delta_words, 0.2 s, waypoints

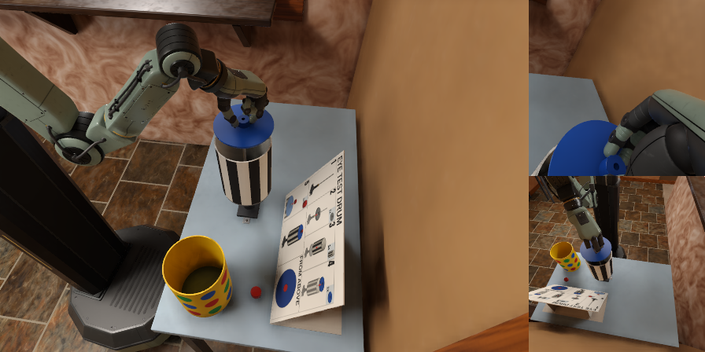R -59 548 585, 0 100 0, 83 0 56, 21, tips 19 35 148, 31 73 150, 7 76 150, -14 52 67. Camera 1715, -1 80 60, 100 1 0

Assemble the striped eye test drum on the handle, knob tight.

R left 1 down 2 close 15t500518495i499492498m500489495r500500500
